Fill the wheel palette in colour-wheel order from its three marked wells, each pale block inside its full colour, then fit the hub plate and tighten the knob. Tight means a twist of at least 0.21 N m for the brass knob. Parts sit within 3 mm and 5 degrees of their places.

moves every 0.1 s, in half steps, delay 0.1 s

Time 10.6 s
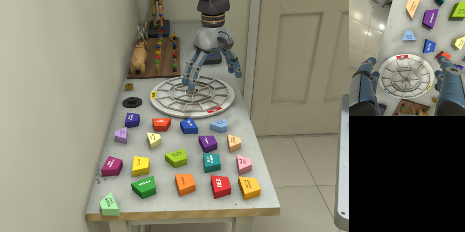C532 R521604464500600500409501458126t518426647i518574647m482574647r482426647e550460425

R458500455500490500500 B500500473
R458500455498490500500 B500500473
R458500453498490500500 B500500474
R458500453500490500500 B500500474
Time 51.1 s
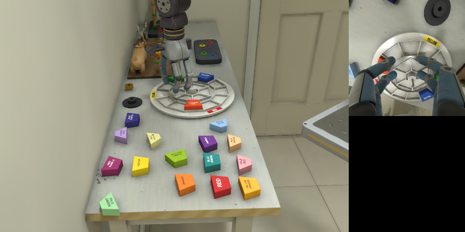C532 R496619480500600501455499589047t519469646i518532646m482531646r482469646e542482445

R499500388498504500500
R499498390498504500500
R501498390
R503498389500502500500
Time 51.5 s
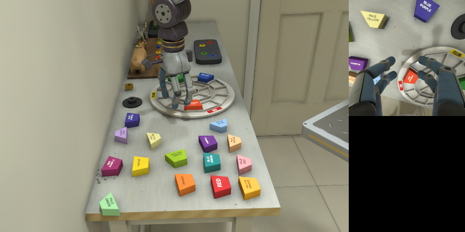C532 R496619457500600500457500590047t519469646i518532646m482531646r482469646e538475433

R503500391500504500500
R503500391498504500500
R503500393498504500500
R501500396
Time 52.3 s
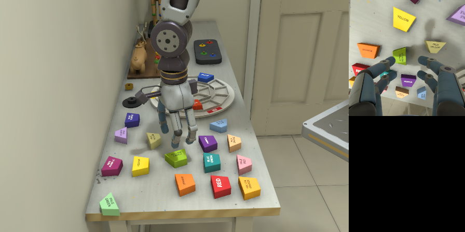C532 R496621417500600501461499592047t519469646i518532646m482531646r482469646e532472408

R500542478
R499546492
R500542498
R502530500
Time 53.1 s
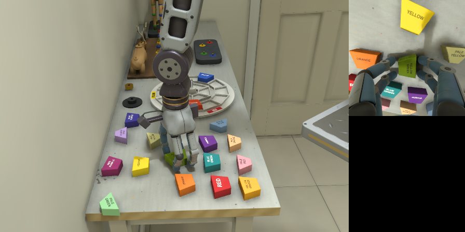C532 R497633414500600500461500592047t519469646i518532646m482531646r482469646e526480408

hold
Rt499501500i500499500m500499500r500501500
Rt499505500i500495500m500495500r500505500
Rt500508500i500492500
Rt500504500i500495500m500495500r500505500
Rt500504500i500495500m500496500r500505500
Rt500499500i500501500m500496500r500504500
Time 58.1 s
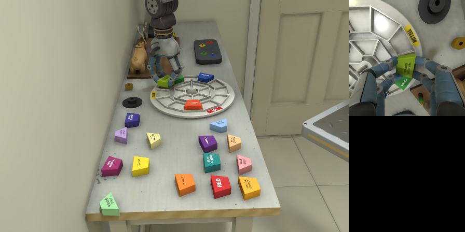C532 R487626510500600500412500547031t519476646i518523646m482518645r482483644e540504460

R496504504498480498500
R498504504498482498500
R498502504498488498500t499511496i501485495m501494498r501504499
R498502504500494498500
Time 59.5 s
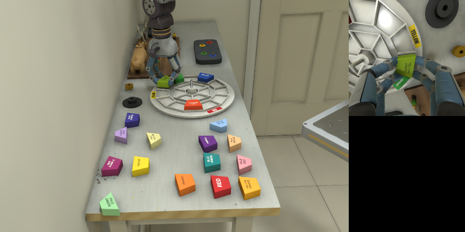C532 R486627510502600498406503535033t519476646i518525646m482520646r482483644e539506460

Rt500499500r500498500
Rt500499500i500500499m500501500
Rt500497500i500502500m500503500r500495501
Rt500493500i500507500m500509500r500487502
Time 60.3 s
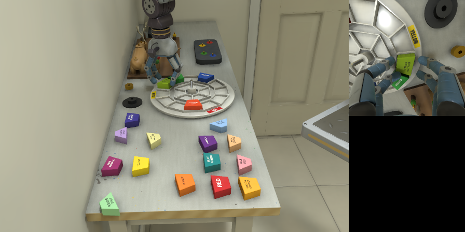C532 R486627510502600499406502535049t518467647i518532647m482530646r482477644e539506460

Rr500477504
Rr500476504
Rr500476503
Rr500475503
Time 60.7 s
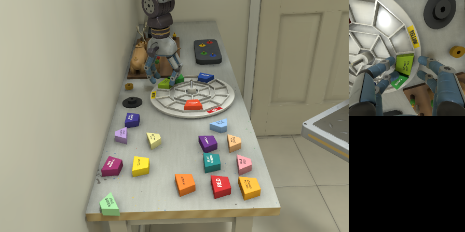C532 R485626510502600499406502534048t519468647i518532647m482531646r482473645e539506460

Rr500475503
hold
Rr500508500
Rr500517499
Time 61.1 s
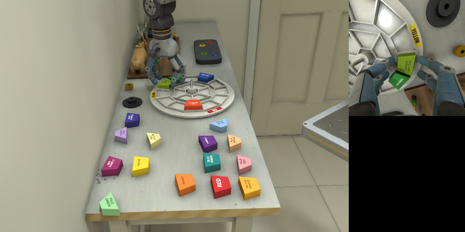C532 R487627511502600499406502535048t519468647i518532647m482531646r482451648e540506460

Rr500516499
Rr500509499
R500490500r500506499
R500478498
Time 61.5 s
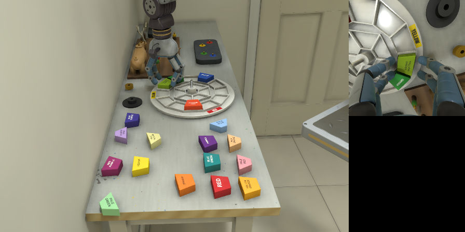C532 R487627510502600499406502535047t519468647i518532647m482531646r482465647e540506460

R499472490500498500500r500505499
R496474478r500501500
R494484454500496500500r500499500
R492494432500492500500
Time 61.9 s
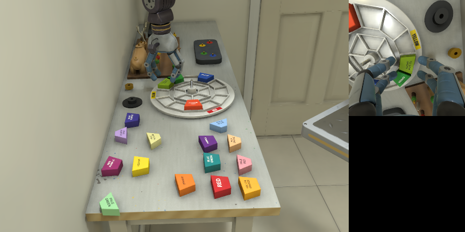C532 R486622506502600499406502533047t519468647i518532647m482531646r482469646e540500457

R489500411500490500500
R483500397500490500500
R485498389500490500500
R489498391500488500500
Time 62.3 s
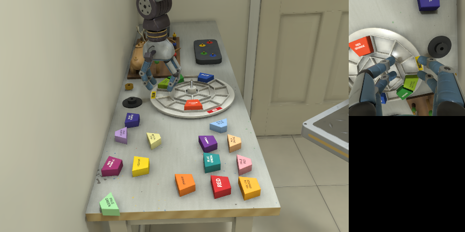C532 R483622485502600499404502526047t519468647i518532647m482532646r482468646e536492447

R489498391500488500500
R487500391500488500500
R487500391500490500500
R487500395498490502500
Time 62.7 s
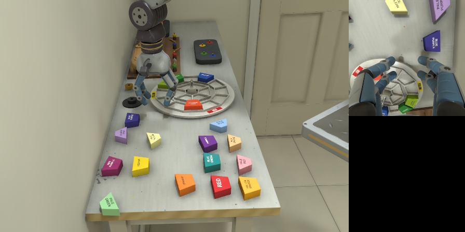C532 R481622462502600500402501518047t519468647i518532647m482532646r482468646e532485434

R487502395498488502500
R487502395500488500500
R489500391500488500500
R491500390498490500500
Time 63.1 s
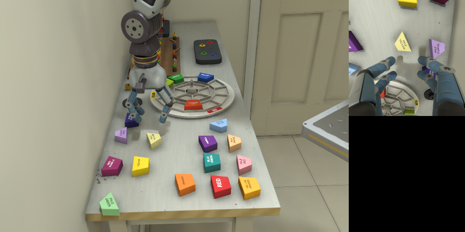C532 R478622440501600500400501510047t519468647i518532647m482532646r482468646e529482421

R487498393498490500500
R485496393500488500500
R486498399500488502500
R488502409500490502500
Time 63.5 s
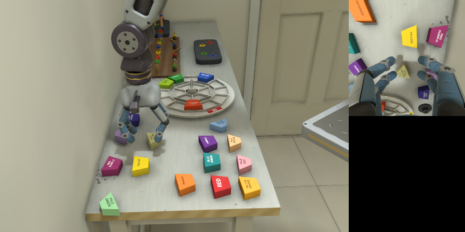C532 R476621418500600501400500502047t519468647i518532647m482532646r482468646e526479408

R492510432498494500500
R494520456498496500500
R499526482
R499524492
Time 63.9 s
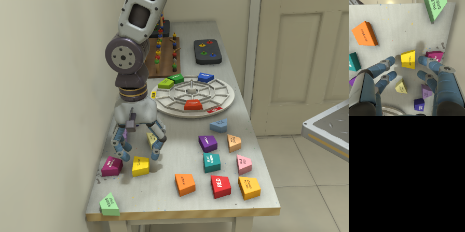C532 R475625408500600500400500499047t519468647i518532647m482532646r482468646e524482402

R500516500500500500500
R500508500
R500502500
hold
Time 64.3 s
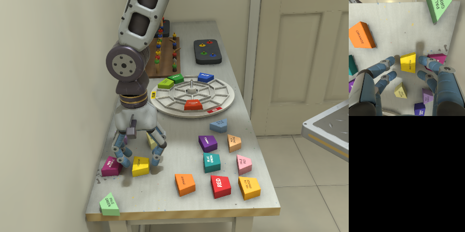C532 R475627408500600500400500499047t519468647i518532647m482532646r482468646e523483402

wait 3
R500504502
R500508502
R500512502
R500516500
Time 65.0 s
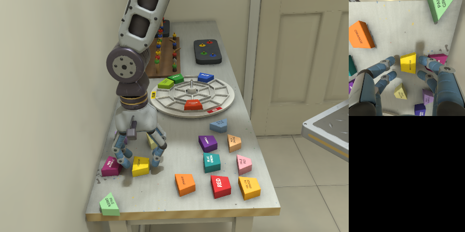C532 R475629408500600500400500499047t519468647i518532647m482532646r482468646e522484402

R500518500
R500518498
R500514498
R500510500
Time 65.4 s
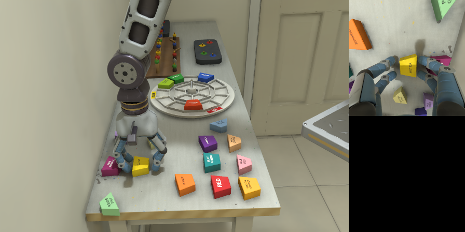C532 R475632408500600500400500499047t519468647i518532647m482532646r482468646e521487402

hold
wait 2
Rt500504500i500496499m500497500r500503500
Rt500505500i500494499m500496500r500505500
Rt500505500i500495500m500496500
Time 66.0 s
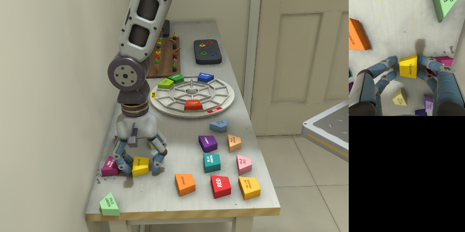C532 R475633408500600500400500499044t519470647i518530646m482530646r482469646e521487402

Rt500504500i500496500m500496500r500505500
Rt500501500i500499500m500499500r500501500
Rt500504499i500494499m500494499r500506499
Rt500508497i500489497m500489497r500510497
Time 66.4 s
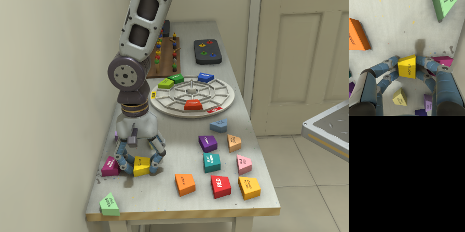C532 R475633408500600500400500499033t519476646i518525646m482526646r482475646e521487402

Rt500506498i500491498m500491498r500508498
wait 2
R500492500t500506499i500492498r500508498
R500482500m500492498
R500466502i500491498m500491498
R502454506
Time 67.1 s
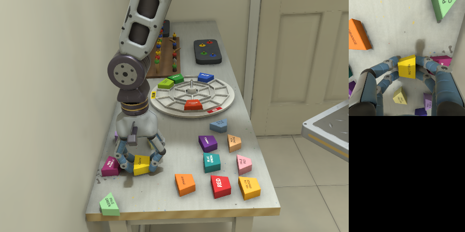C532 R475630408500600500400500499033t519476646i518525646m482526646r482476646e522485402

R504456520t499507498i500490497m500490498r500509498
R503466538t499508497i500489496m500489497r500511497
R505482562
R507492580i500489497
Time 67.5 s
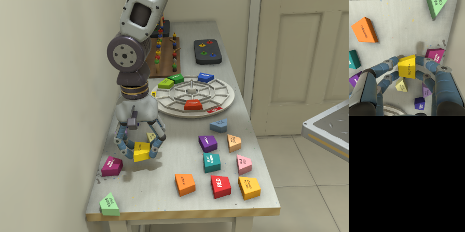C532 R475622413500600500400500498032t518476646i518524646m482525646r482476646e526480406

R510500594t500508498
R512500601
R513500605500502500500
R511500603
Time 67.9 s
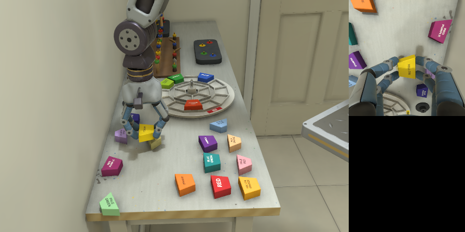C532 R478622433500600500400500499032t518476646i518524646m482525646r482476646e528481419

R509498604
R510500601
R510500601
R510500601502502498500
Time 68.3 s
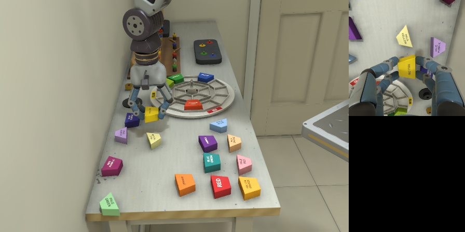C532 R479622454500600499400500499032t519476646i518524646m482525646r482476646e531484432

R511500603
R515500603
R515498603
R512498599500502500500
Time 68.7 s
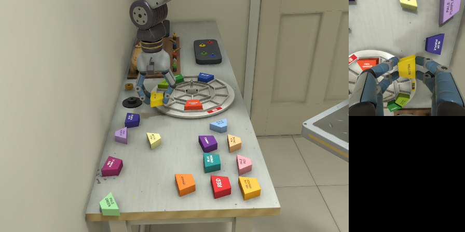C532 R482622476501600500400501500032t519476646i518524646m482525646r482476646e535489443

R509500588
R506500574
R504508554
R503518536
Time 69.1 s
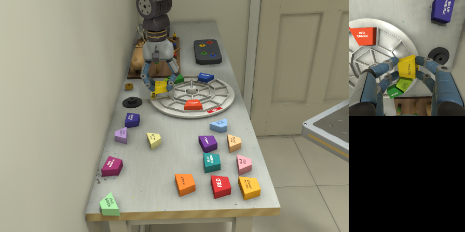C532 R484622493501600500400501501032t519476646i518524646m482525646r482476646e537495451

R501520516
R498518506
R498512500
hold
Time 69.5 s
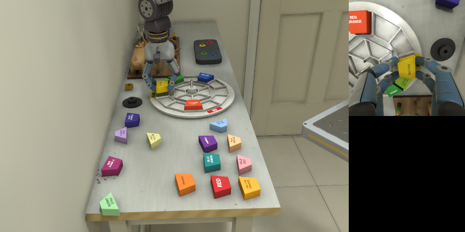C532 R484626497501600500400501501032t519476646i518524646m482525646r482476646e537499453

R500500500
hold
R502500500
hold
R500500500
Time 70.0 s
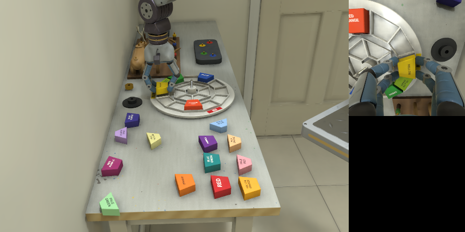C532 R484626497501600500400501501032t519476646i518524646m482525646r482476646e537499453

hold
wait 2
R500502500500502502500
R498504500
R498508502500502500500
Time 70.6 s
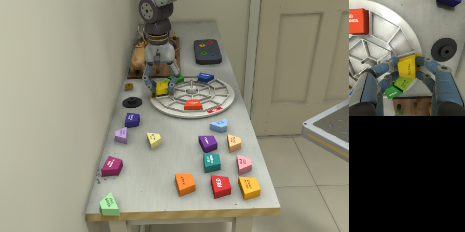C532 R484627497500600500400500502032t519476646i518524646m482525646r482476646e537499453

R498512502500502500500
R500512500
R500508500
hold
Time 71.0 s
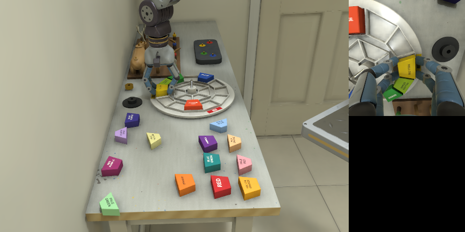C532 R484629497500600500400500503032t519476646i518524646m482525646r482476646e536501454

R500504500
hold
hold
hold
